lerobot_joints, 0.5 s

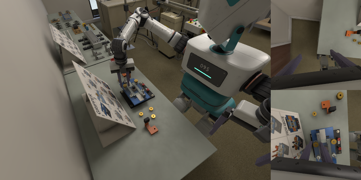R joints 132 45 -127 97 118 -83 150, 467 -268 97, 0 0 -100, -94 34 0, 34. L joints 136 62 -100 112 -58 110 -113, 346 293 207, 0 0 -100, 23 -97 0, 128. Torso joints 264. Base. Camera 684 266 651, -32 -60 -73, -85 52 -5
{"right_j1.pos": 132.3, "right_j2.pos": 44.9, "right_j3.pos": -127.3, "right_j4.pos": 97.0, "right_j5.pos": 117.9, "right_j6.pos": -82.7, "right_j7.pos": 150.3, "right_grip.pos": 26, "left_j1.pos": 136.1, "left_j2.pos": 62.1, "left_j3.pos": -100.4, "left_j4.pos": 111.6, "left_j5.pos": -58.1, "left_j6.pos": 109.9, "left_j7.pos": -113.5, "left_grip.pos": 100, "t1.pos": 264.3, "forward.pos": 0.0, "left.pos": 0.0, "turn_left.pos": 0.0}

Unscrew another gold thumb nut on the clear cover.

{"right_j1.pos": 132.3, "right_j2.pos": 44.9, "right_j3.pos": -127.3, "right_j4.pos": 97.0, "right_j5.pos": 117.9, "right_j6.pos": -82.7, "right_j7.pos": 150.3, "right_grip.pos": 0, "left_j1.pos": 136.1, "left_j2.pos": 62.1, "left_j3.pos": -100.4, "left_j4.pos": 111.6, "left_j5.pos": -58.1, "left_j6.pos": 109.9, "left_j7.pos": -113.5, "left_grip.pos": 100, "t1.pos": 264.2, "forward.pos": -0.1, "left.pos": 0.0, "turn_left.pos": 0.0}
